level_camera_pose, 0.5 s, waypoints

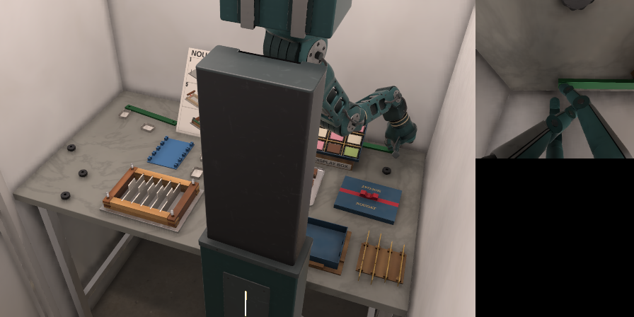R 536 979 1275, 18 87 45, -65 -23 72, 31, tips 0 35 135, 16 9 161, -16 9 162. Base. Camera 1012, 0 63 78, 100 0 0
R634745569518587545435477572031t500500500i500500500m500500500 B500500500

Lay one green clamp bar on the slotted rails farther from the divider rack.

R641745565518588544434478572036i505504500m501500500
